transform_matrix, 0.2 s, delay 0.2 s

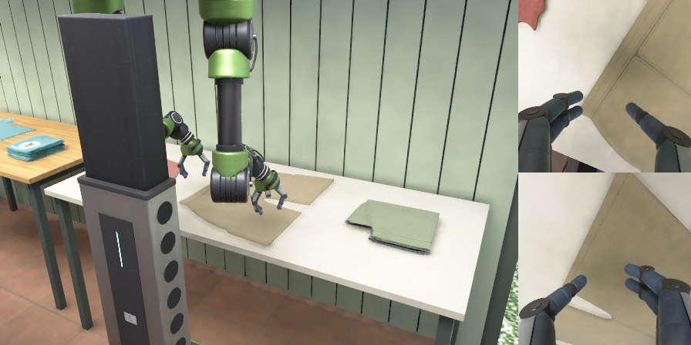R 382 -176 81, 19 0 -98, -57 81 -11, 52, tips 0 -34 145, 12 36 146, -12 36 146. L 470 222 109, 5 0 -100, 45 -89 3, 60, tips 0 38 145, 12 -38 146, -12 -38 146. Base. Camera -938 -867 856, 80 45 -39, 48 -88 -2
right matrix: -0.799 -0.570 0.193 0.382 -0.580 0.814 0.001 -0.176 -0.158 -0.112 -0.981 0.081; gripper: 0.052; thumb: 0.000 -0.034 0.145; index: 0.012 0.036 0.146; middle: -0.012 0.036 0.146
left matrix: 0.891 0.451 0.054 0.470 0.452 -0.892 -0.004 0.222 0.046 0.028 -0.999 0.109; gripper: 0.060; thumb: 0.000 0.038 0.145; index: 0.012 -0.038 0.146; middle: -0.012 -0.038 0.146
base: 0.000 0.000 0.000

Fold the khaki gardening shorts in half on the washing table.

right matrix: -0.607 -0.788 0.104 0.335 -0.792 0.610 -0.001 -0.195 -0.063 -0.083 -0.995 0.077; gripper: 0.051; index: 0.012 0.034 0.146; middle: -0.012 0.034 0.146
left matrix: 0.721 0.692 0.025 0.437 0.692 -0.722 -0.004 0.219 0.015 0.021 -1.000 0.091; gripper: 0.048; thumb: 0.000 0.034 0.145; index: 0.012 -0.035 0.146; middle: -0.012 -0.035 0.146
